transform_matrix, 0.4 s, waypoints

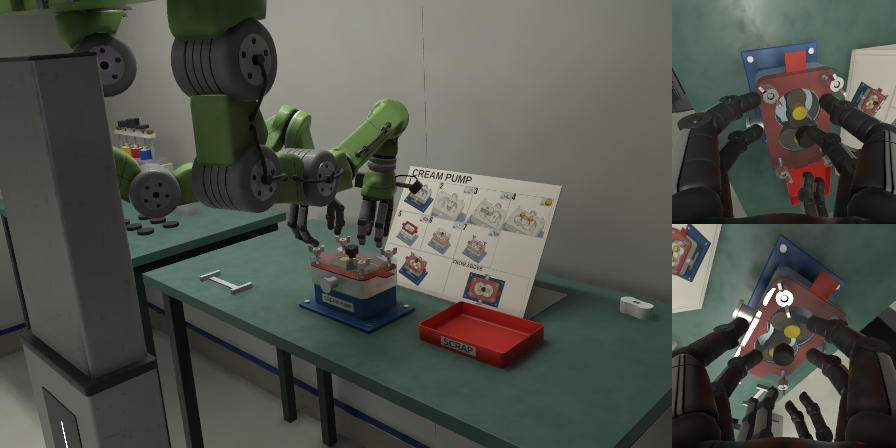R 518 -49 1029, -8 14 -99, -85 -53 0, 53, tips 18 -41 147, 18 29 147, -18 31 147, -18 -31 147. L 457 57 1030, 21 -2 -98, 97 -14 21, 54, tips 19 41 147, 18 -29 147, -18 -29 147, -18 32 147. Base. Camera -457 -998 1465, 65 71 -29, 72 -69 -7
right matrix: 0.519 -0.851 -0.085 0.518 -0.839 -0.526 0.143 -0.049 -0.166 -0.003 -0.986 1.029; gripper: 0.053; thumb: 0.018 -0.041 0.147; index: 0.018 0.029 0.147; middle: -0.018 0.031 0.147; ring: -0.018 -0.031 0.147
left matrix: 0.138 0.968 0.209 0.457 0.990 -0.136 -0.025 0.057 0.004 0.210 -0.978 1.030; gripper: 0.054; thumb: 0.019 0.041 0.147; index: 0.018 -0.029 0.147; middle: -0.018 -0.029 0.147; ring: -0.018 0.032 0.147
base: 0.000 0.000 0.000

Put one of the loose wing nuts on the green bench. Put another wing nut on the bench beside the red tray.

right matrix: 0.513 -0.854 -0.086 0.518 -0.841 -0.520 0.148 -0.048 -0.171 -0.004 -0.985 1.029; gripper: 0.026; thumb: 0.018 -0.021 0.147; index: 0.018 0.019 0.147; middle: -0.018 0.019 0.147; ring: -0.018 -0.019 0.147
left matrix: -0.140 0.982 0.130 0.461 0.988 0.147 -0.050 0.050 -0.068 0.122 -0.990 1.029; gripper: 0.027; thumb: 0.019 0.022 0.147; index: 0.018 -0.019 0.147; middle: -0.018 -0.019 0.147; ring: -0.018 0.019 0.147
